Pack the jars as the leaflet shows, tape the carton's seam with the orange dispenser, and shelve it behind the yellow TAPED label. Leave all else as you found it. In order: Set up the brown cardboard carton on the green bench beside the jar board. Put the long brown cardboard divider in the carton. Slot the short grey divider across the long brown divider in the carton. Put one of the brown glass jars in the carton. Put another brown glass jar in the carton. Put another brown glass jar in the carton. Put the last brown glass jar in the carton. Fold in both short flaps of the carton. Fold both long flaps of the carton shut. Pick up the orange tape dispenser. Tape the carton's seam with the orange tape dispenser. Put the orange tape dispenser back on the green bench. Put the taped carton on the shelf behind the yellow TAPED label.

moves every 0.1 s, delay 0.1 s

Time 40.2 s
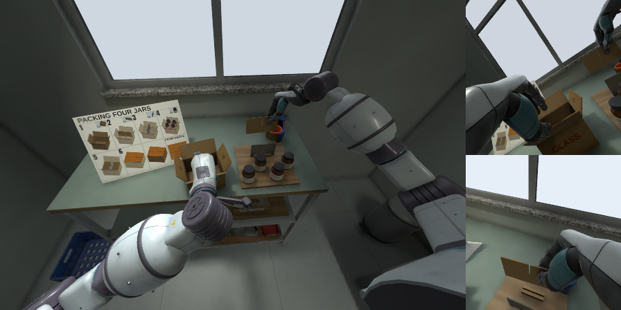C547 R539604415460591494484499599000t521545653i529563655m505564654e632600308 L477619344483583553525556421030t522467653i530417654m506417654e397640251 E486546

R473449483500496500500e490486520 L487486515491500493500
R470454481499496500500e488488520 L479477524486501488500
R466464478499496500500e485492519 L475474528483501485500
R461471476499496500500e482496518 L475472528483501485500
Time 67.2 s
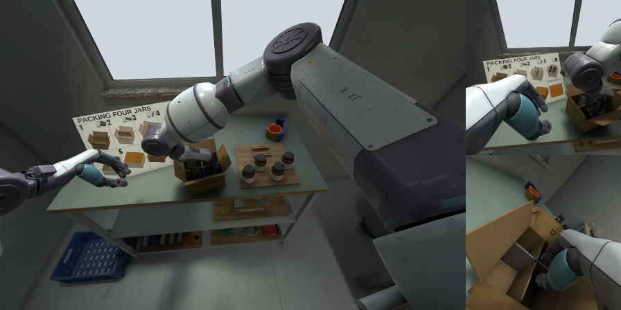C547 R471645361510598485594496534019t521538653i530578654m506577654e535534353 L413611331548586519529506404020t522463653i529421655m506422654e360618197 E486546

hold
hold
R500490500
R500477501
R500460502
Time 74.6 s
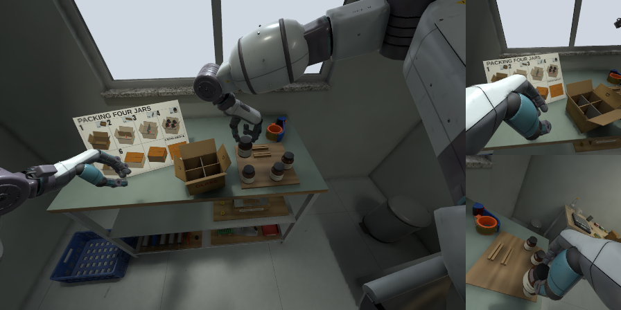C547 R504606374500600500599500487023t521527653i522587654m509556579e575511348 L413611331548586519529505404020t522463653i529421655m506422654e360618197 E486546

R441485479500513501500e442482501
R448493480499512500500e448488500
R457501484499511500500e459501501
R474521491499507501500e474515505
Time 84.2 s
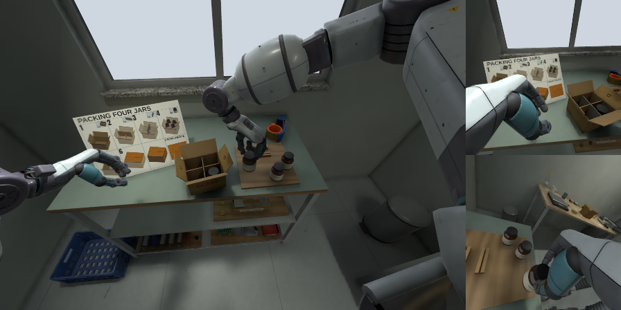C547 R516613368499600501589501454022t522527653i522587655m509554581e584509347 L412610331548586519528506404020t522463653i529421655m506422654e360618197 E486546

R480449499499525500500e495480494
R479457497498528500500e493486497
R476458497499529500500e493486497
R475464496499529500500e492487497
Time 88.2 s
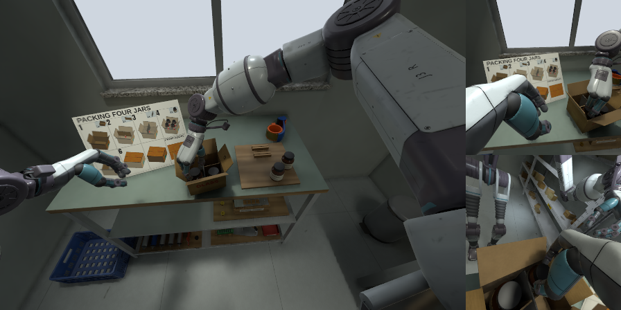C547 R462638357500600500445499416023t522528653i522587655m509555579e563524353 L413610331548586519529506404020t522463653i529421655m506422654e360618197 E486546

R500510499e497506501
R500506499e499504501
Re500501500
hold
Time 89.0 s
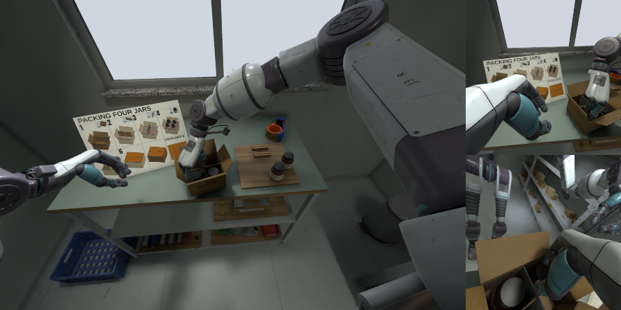C547 R462641358499600500445500416023t521528653i522587655m509555579e562526353 L413611331548586519529506404020t522463653i529421655m506422654e360618197 E486546

R500500500t501507499i501494499
Rt500499500i500499500
Ri500501500
Rt500499500
Rt500499500i500501500
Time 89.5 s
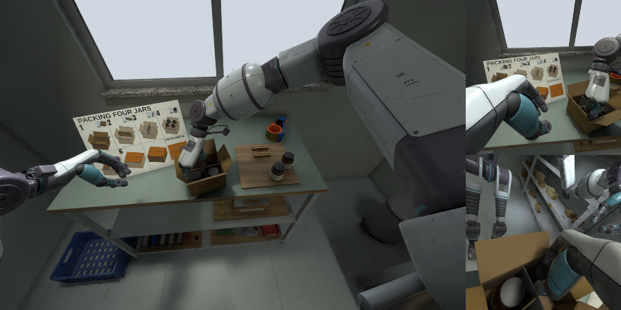C547 R462641358499600500445500416024t521527653i522588655m509555579e562526353 L413611331548586519529506404020t522463653i529421655m506422654e360618198 E486546

Rt500498500i500501500
Rt500495500i500503500
Ri500503500
Rt500494500i500504499
Rt500493500
R501500500500500500500
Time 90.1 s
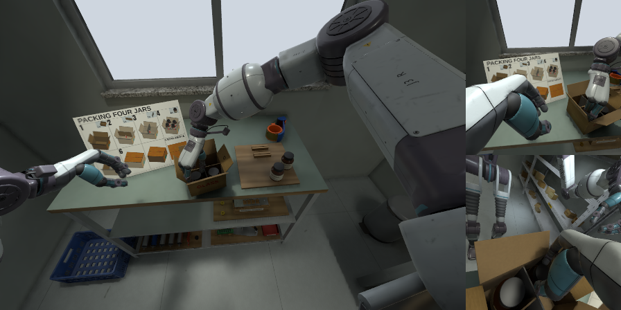C547 R462641358499600500445499417025t522526653i522589654m509555579e562526353 L413611331548586519529506404020t522463653i529421655m506422654e360618198 E486546

Rt499492500i499505500
R500493500i499505501
R500480501t499491501
R500463501t500490501i499506501m500499505
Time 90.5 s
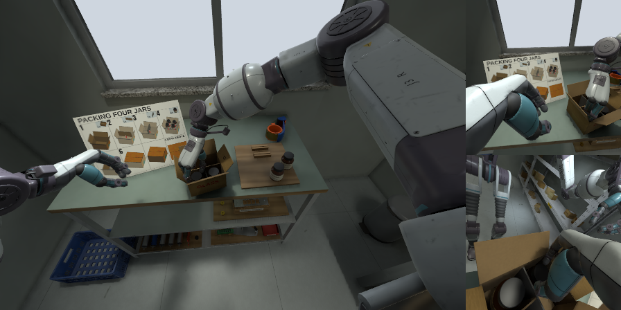C547 R462639357499600499445499417030t521523652i522593654m509555579e563524353 L413611331548586519529506404020t522463653i529421655m506422654e360618197 E486546

R501448500t500496501m500500507
R506442500500497500500t501501500i500502500m500500507
R514443502500493500500t500504500i500499500m500500508e514468490
R524449504499486500500t500502500i500500499m500500507e514474491
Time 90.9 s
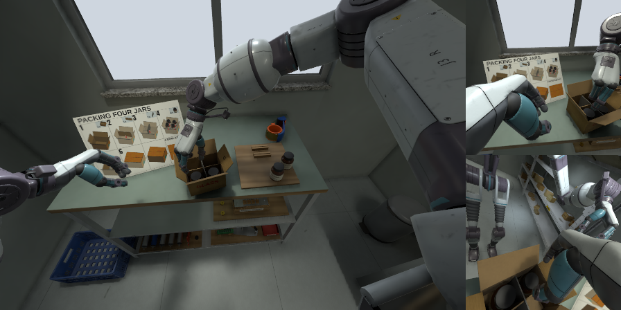C547 R465615358499600501449500414036t521518653i521597655m509554587e569511350 L412611331548586519529506404020t522463653i529421655m506422654e360618198 E486546

R535454506499478499500t500501500
R544463508499473499500t500499500i500501500
R551467509500472499500m500500501
R555477508500472498500t500498500i500502500
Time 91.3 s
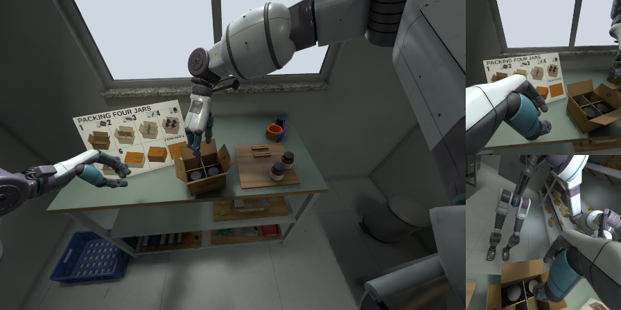C547 R482598361498600500482500402036t521519653i521597655m509554592e578504346 L413611331548586519529506404020t522463653i529421655m506422654e360618197 E486546

R556486507500471498500i500501500e520493493
R557493507500471498500t500498500i500502500e520495493
R559498508499472498500e524497492
R559501509500472498500t500498500i500502500e525498491
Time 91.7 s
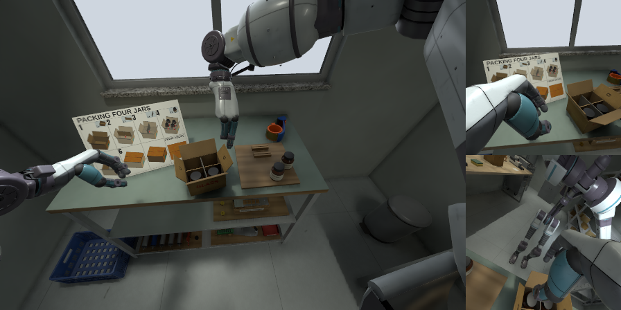C547 R506593364498600500522501403039t521517653i521599655m509554593e589502342 L413610331548586520529506404020t522463653i529421655m506422654e360618197 E486546

R558511507500471498500e524504493
R554516508500471498500t500498500i500502500e524505493
R552526506500472498500e522510495
R548534507500472498500t500498500i500502500e523514495
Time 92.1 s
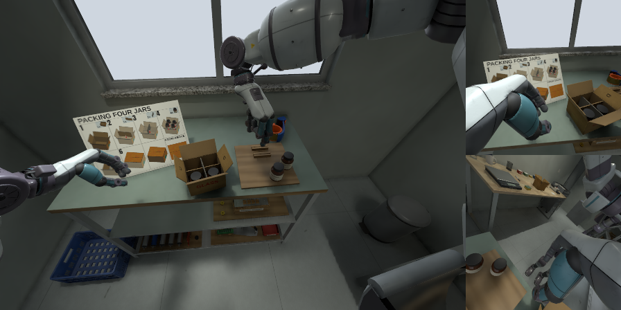C547 R526598367498600499555501417041t521515653i521601655m509554593e600505340 L413610331548586519529506404020t522463653i529421655m506422654e360618197 E486546

R543537508501472499500e519512495
R541548506501471498500t500498500i500502500
R540554504501471498500
R530540504501478499500
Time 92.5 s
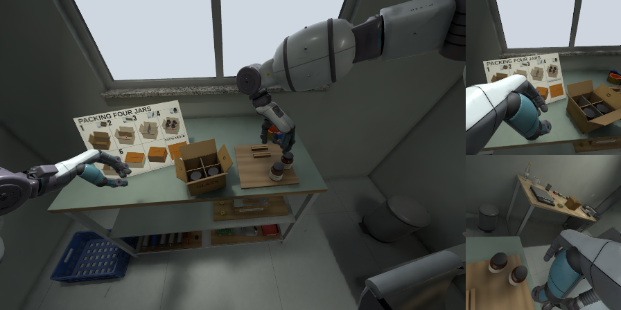C547 R544616371499600499584500446044t521514653i521603655m509554593e608513339 L412612331548586519528506404020t522463653i529421655m506422654e360618198 E486546

R515520501501489499500
hold
hold
R499501500
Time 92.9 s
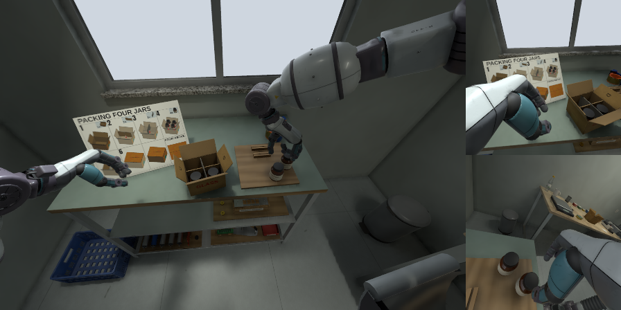C547 R550624372500600500591500459045t521513653i521603655m509554593e610515338 L412611331548586519529506404020t522463653i529421655m506422654e360618198 E486546

hold
hold
R502501501
hold
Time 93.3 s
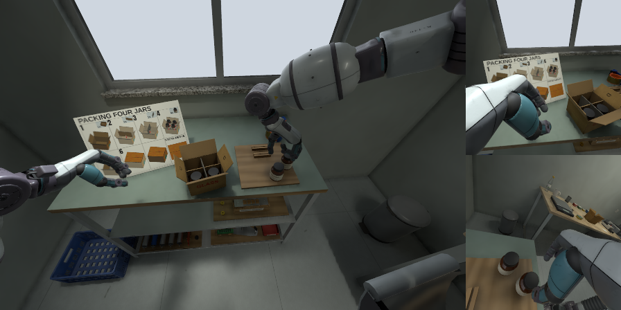C547 R550624372500600500591500459045t521513653i521603655m509554593e610515338 L412611331548586519529506404020t522463653i529421655m506422654e360618198 E486546

hold
hold
R499515499t500501500i500499500
R498530499t500502500i500498500e500525507
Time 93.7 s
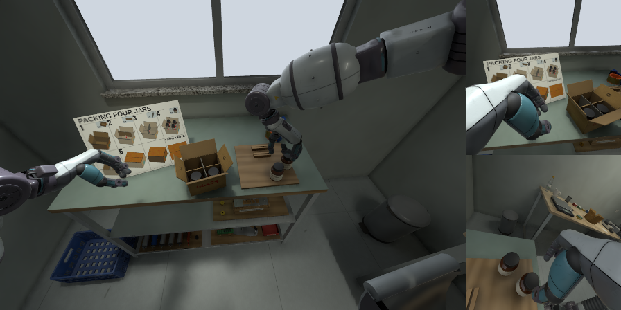C547 R550626372500600500591500459045t521513653i521603655m509554593e610516339 L412611332548586520529506404020t522463653i529421655m506422654e360618198 E486546

R499537499t500503500i500497500e500531508
R500533501t501507500i501493500m500500497e498523506
R500522502t500502500i500498500m500500501
R500516500t500503500i500496500m499500500
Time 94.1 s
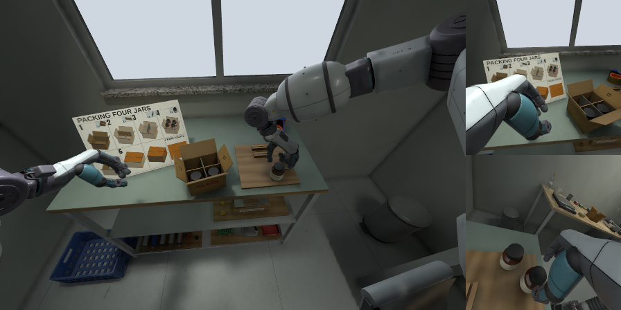C547 R550639371500600500591500459037t522518653i522597655m509554591e608526341 L412610331547586519529506404020t522463653i529421655m506422654e360618197 E486546

R500509499t499500500i500499500m500500502
Rt500504500i500495500
Rt500507500i501493500
Rt500510500i501490500
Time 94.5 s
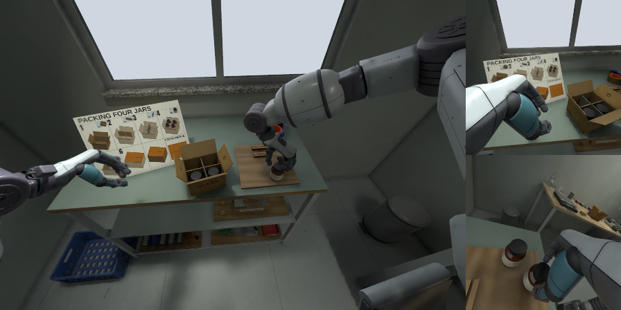C547 R550641372500600500591500459034t521520653i522595655m509554593e608527342 L412611331548586519529506404020t522463653i529421655m506422654e360618198 E486546

Rt500511500i501490500
Rt500505500i500499500
Rt500501499i500496499m500500499
Rt501506498i501491498m500500496
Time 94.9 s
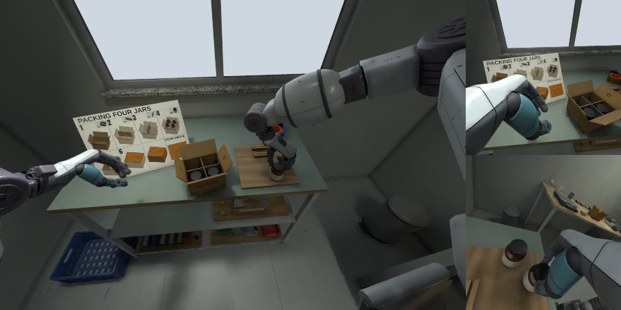C547 R550641372500600500591500459024t521527654i522590655m509554593e608527342 L412611331548586519529506404020t522463653i529421655m506422654e360618198 E486546

Rt501510497i502486497
Rt501511498m500500496
Rt501513498i502486498m500500496
R500497500m500500496
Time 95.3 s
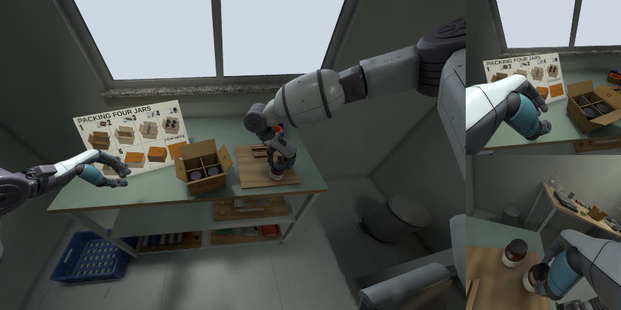C547 R550641372500600500591500459023t521527653i523587654m509554588e608527342 L412611331548586519529506404020t522463653i529421655m506422654e360618197 E486546

R500487500m500500496
R500473500m500500496
R500456499e510477490
R498445498500499500500m500500496e509472489
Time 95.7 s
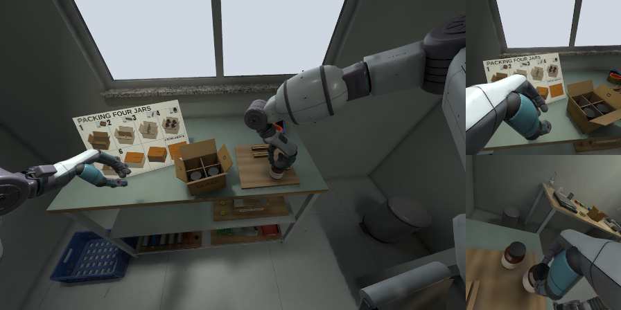C547 R550634371500600500591500459023t521527653i523587655m509554583e611522339 L412611331548586519529506404020t522463653i529421655m506422654e360618197 E486546

R490447501500495500500e501473493
R479459503499490500500e489479500
R467472506499483500500m500501498e478483507
R460482507500477499500e470485511
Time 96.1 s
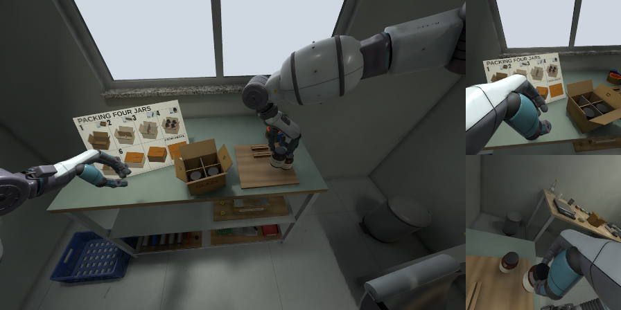C547 R542612373499600500596501472023t521527653i523587655m509555580e607512339 L412610331547586520529506404020t522463653i529421655m506422654e359618198 E486546

R455492505500474499500e465491513
R450487507501473500500e464487511
R449489506500473500500e463488510
R450496504499473500500e464495511
